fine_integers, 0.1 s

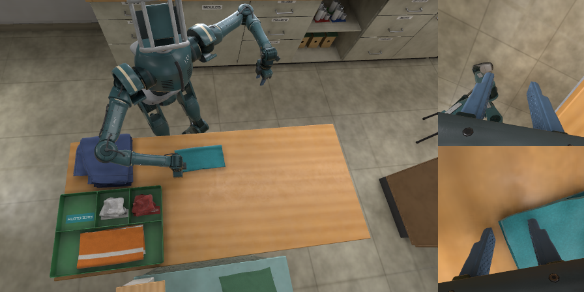R 409 -235 29, -10 7 -99, -82 56 13, 44. L 307 447 175, 1 0 -100, 94 -34 1, 44. Base. Camera 782 -398 1323, -24 30 -92, 64 76 8
40876,-23474,2901,14443,-27220,-1739,4354,30692,44737,17549,25638,18081,50,4409,0,0,0

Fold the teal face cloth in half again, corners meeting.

41104,-23586,4055,13818,-27794,-1227,4354,30682,44746,17541,25636,18081,50,4409,-1,-1,0
